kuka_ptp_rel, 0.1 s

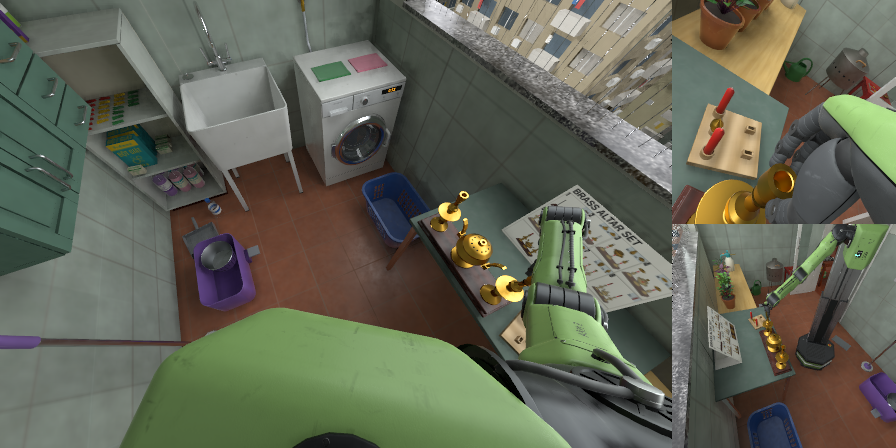R joints 30 35 47 -106 126, 398 -550 301, -1 0 -100, -88 -48 1, 25, tips 13 27 124, 26 68 125, 5 66 124, -10 41 59. Torso joints 941. Base. Camera 115 12 978, 47 9 -88, 18 -98 0

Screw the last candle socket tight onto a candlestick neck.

PTP_REL {A1 -0.11, A2 0.07, A3 0.07, A4 0.31, A5 -0.61}
GRIP(29.5)
SET_thumb({thumb_x -0.4, thumb_y -1.2, thumb_z 0.1})
SET_index({index_x 0.0, index_y 1.5, index_z 0.1})
SET_middle({middle_x -1.0, middle_y 1.7, middle_z 0.2})
